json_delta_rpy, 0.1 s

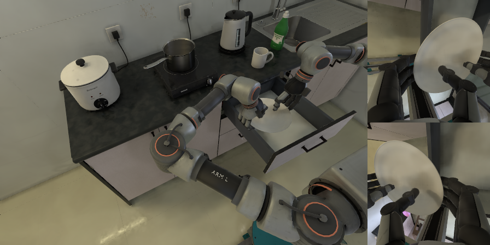R 455 -80 923, 0 37 -93, 0 -93 -37, 41, tips 0 -30 145, 23 29 147, 0 29 147, -23 28 147. L 455 61 922, 0 -38 -93, 0 -93 38, 40, tips 0 30 145, 23 -28 146, 0 -28 147, -23 -28 147. Base. Camera 97 513 1605, 58 -20 -79, -44 -89 -9

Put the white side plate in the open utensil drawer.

{"right": {"grip": 0.29}, "left": {"grip": 0.29}, "base": {"forward": 0.0, "left": -8.4, "turn_left": 0.1}}
